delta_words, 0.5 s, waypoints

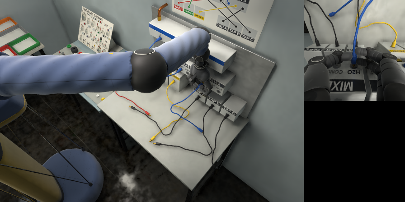R 206 941 792, 9 99 9, -69 -1 72, 7, tips 0 -17 158, 15 10 161, -15 15 160. Base. Camera 1961, -5 80 60, 100 6 0

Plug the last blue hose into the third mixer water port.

R right 4 up 2 away 4 close 7t500504498i500496498m500496498 B500500500
